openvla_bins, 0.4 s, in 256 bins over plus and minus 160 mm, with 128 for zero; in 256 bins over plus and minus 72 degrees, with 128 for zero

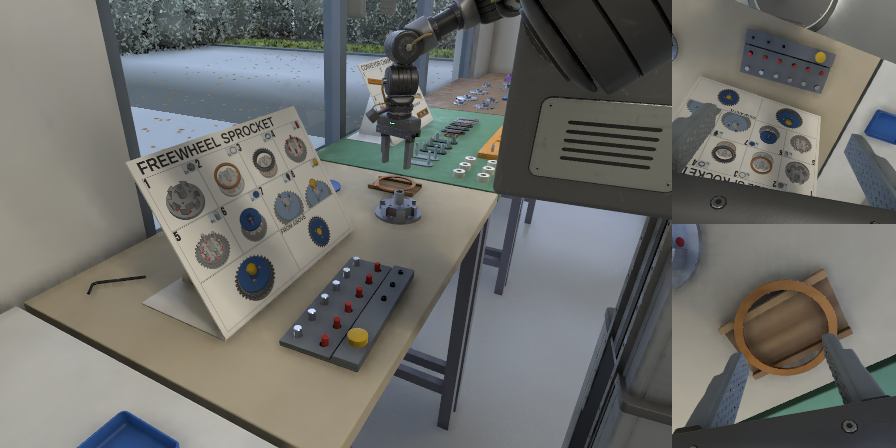R 161 -168 1211, 0 89 45, -70 -32 64, 64. L 47 -274 568, 0 89 45, -39 42 -82, 110. Base. Camera 1358, 0 -89 -45

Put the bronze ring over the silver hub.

129 136 133 128 128 128 147 128 128 128 128 128 128 255 128 128 128
